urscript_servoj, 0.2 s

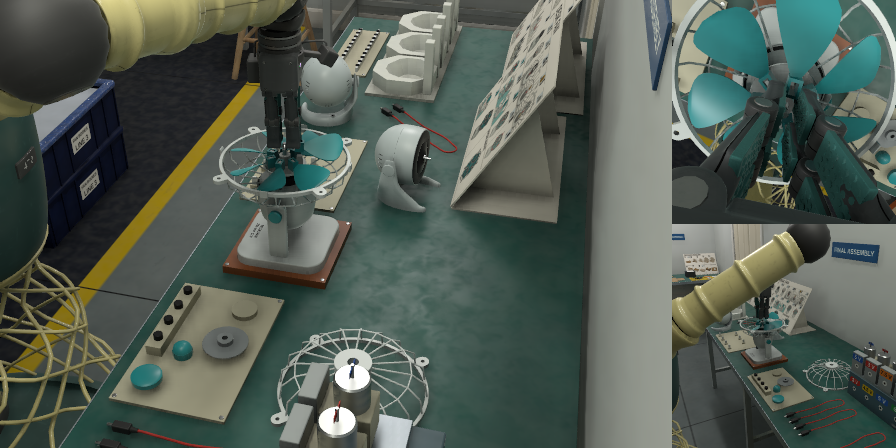R joints 124 22 71 111 118 75 74, 604 73 220, 0 0 -100, 9 -100 0, 10. Torso joints 532. Base. Camera 858 -1042 844, -13 81 -57, 99 15 -1
servoj([2.1569, 0.3826, 1.2359, 1.9324, 2.0600, 1.3086, 1.2969])
rq_move(233)
set_torso([0.532])
set_base([0.000, 0.000, 0.0000])

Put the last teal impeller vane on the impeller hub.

servoj([2.1539, 0.3798, 1.2331, 1.9332, 2.0556, 1.3036, 1.2995])
rq_move(243)
